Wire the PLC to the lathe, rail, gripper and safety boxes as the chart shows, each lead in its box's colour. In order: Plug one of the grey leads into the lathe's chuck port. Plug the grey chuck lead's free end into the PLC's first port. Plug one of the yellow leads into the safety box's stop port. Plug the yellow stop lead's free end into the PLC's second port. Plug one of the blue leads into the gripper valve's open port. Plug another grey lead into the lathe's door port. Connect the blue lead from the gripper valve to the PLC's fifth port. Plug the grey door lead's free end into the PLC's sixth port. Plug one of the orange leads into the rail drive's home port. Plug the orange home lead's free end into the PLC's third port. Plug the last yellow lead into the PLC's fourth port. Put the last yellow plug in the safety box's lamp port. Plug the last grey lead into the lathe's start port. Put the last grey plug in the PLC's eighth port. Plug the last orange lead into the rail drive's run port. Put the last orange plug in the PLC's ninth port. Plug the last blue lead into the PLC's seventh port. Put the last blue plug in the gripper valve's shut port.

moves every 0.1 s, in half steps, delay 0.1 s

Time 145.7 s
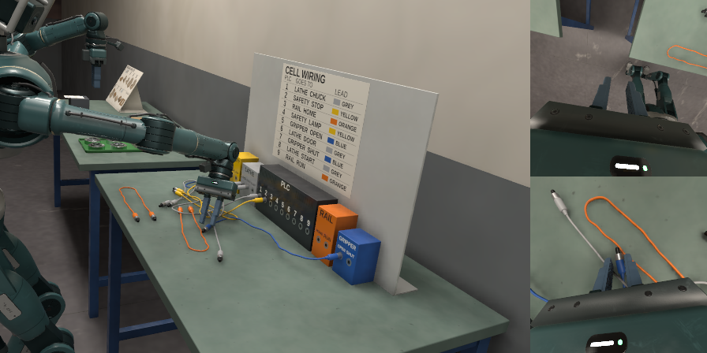C517 R472638571486586452404500528021e441568537 L359565683501600500547500412028e290539694

R500510500
hold
R500508500
hold
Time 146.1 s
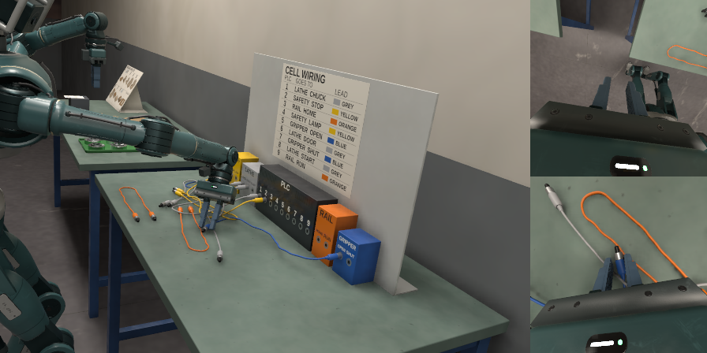C517 R472640571486586451404501528021e440569538 L359565683501600500547500412028e290539694

hold
R500504504
R502502508
R502502508
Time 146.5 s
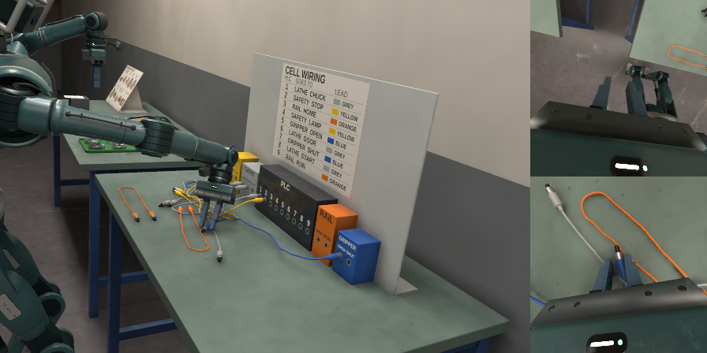C517 R472640571486586451404501529021e440569538 L359565683501600500547500412028e290539694

hold
hold
hold
hold
